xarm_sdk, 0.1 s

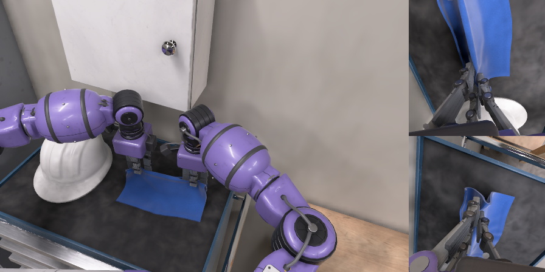R 658 -45 1042, 10 1 -99, -99 -12 -10, 2. L 637 127 1043, 10 1 -99, -99 -12 -10, 2. Camera 112 -208 1740, 72 19 -67, 33 -94 8
right.set_servo_cartesian([657.9, -45.5, 1042.1, -174.0, -0.3, -83.0])
right.set_gripper_position(15)
left.set_servo_cartesian([636.7, 127.4, 1042.8, -174.2, 0.2, -83.2])
left.set_gripper_position(15)

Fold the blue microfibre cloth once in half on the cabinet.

right.set_servo_cartesian([656.1, -45.4, 1058.3, -173.4, -0.1, -83.0])
right.set_gripper_position(35)
left.set_servo_cartesian([634.5, 128.2, 1059.5, -173.5, 0.4, -83.2])
left.set_gripper_position(34)
